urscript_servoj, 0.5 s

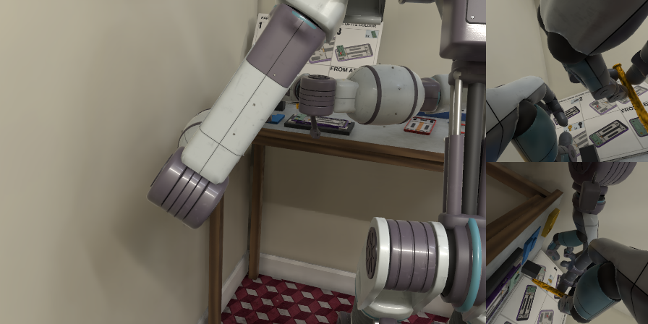R joints 78 -1 -104 110 -36 -93 2, 527 297 938, 96 -26 -8, 26 96 3, 3, tips 21 45 153, 34 68 155, 8 68 154. L joints 2 29 13 113 -9 15 55, 617 390 904, 88 -31 -36, -41 -11 -91, 3, tips 24 -41 133, 27 -75 135, 9 -54 93. Torso joints 467. Base. Camera -870 237 1254, 92 13 -37, 16 -99 3
servoj([1.3678, -0.0122, -1.8113, 1.9251, -0.6227, -1.6251, 0.0432]) # right
rq_move(248) # right
set_thumb([0.021, 0.045, 0.153]) # right
set_index([0.034, 0.068, 0.155]) # right
set_middle([0.008, 0.068, 0.154]) # right
servoj([0.0302, 0.5088, 0.2267, 1.9767, -0.1519, 0.2633, 0.9645]) # left
rq_move(249) # left
set_thumb([0.024, -0.041, 0.133]) # left
set_index([0.027, -0.075, 0.135]) # left
set_middle([0.009, -0.054, 0.093]) # left
set_torso([0.467])
set_base([0.000, 0.000, 0.0000])

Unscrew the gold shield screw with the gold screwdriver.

servoj([1.5128, -0.0564, -1.9264, 1.9244, -0.5075, -1.7119, 0.1843]) # right
rq_move(255) # right
set_thumb([0.023, 0.058, 0.149]) # right
set_index([0.032, 0.061, 0.153]) # right
set_middle([0.008, 0.064, 0.152]) # right
servoj([0.0293, 0.5079, 0.2263, 1.9751, -0.1523, 0.2649, 0.9640]) # left
rq_move(248) # left
set_thumb([0.024, -0.042, 0.132]) # left
set_middle([0.009, -0.054, 0.092]) # left
